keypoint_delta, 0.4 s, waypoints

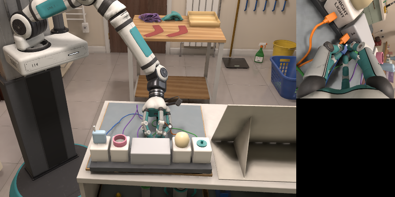R 23 658 794, -4 58 -81, -100 -6 1, 23, tips 0 -19 147, 19 -6 147, 12 16 147, -11 16 146, -19 -6 147. Base. Camera 1560, 0 53 85, 100 0 0

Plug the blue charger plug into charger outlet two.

R501508498504500500495499500t500500500i500500500m501501500r499500500l500500500 B500500500
